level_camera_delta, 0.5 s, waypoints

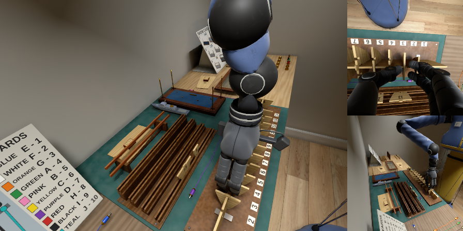R 103 402 254, -7 99 -9, -54 -11 -83, 14, tips 0 -18 175, 15 18 178, -15 18 178. Base. Camera 509, -7 59 80, 99 12 0

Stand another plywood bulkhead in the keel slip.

R495477510500486500505t500496502i500501500m500500500 B500500500
